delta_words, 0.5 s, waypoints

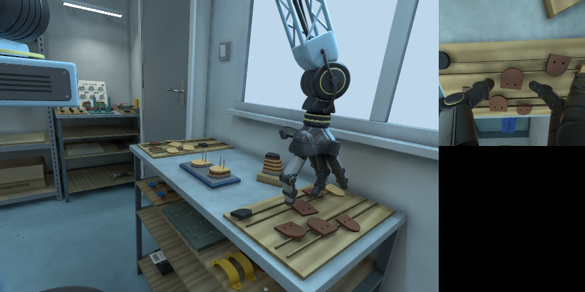R 235 251 539, 0 100 0, 86 0 51, 72, tips 0 -49 176, 30 123 159, 0 46 178, -30 124 157. Base. Camera 307, 2 25 97, 100 -7 0

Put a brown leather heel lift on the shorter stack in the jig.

R right 1 down 10 away 1 tipaway 0 close 10t500504500i500502498m500494500r500499501 B500500500
